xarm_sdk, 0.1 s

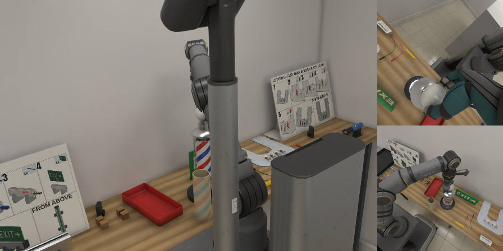R 451 -197 333, 49 -1 -87, -87 0 -49, 43, tips 15 11 105, 18 67 105, 3 66 105. Base. Camera -574 607 831, 75 -54 -39, -60 -80 -6
arm.set_servo_cartesian([450.9, -196.7, 333.4, -150.9, -0.4, -90.1])
arm.set_gripper_position(454)
arm.move_thumb(15.0, 10.8, 104.6)
arm.move_index(17.7, 67.0, 105.5)
arm.move_middle(2.9, 65.9, 105.3)
base.move(0.0, 0.0, 0.0)

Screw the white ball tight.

arm.set_servo_cartesian([451.8, -195.9, 334.2, -150.8, 0.1, -91.1])
arm.set_gripper_position(465)
arm.move_thumb(13.9, 9.8, 104.6)
arm.move_index(17.1, 68.7, 105.5)
arm.move_middle(2.9, 67.5, 105.4)
base.move(0.0, -0.1, 0.0)
